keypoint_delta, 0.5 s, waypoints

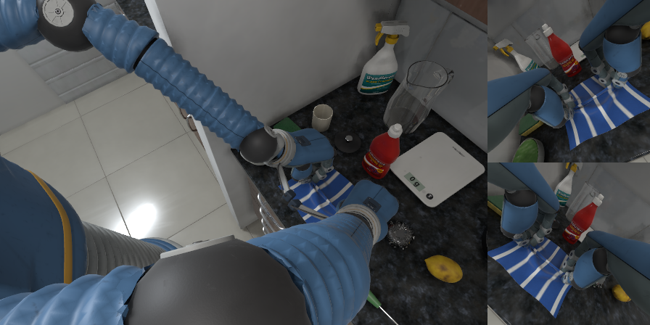R 211 829 266, 0 100 0, 70 0 72, 0, tips 28 61 199, 43 81 200, 14 81 201, -19 69 90. L 109 831 399, 0 100 0, -85 0 -53, 0, tips 30 -72 193, 42 -92 199, 11 -87 197, -19 -69 90. Camera 865, -9 87 48, 99 10 0

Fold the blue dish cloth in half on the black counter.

R500492501497501496503501502t502535486i494483493m496483491r500500500 L501489500499500501499501501t500482493i497514495m499509495r500501501
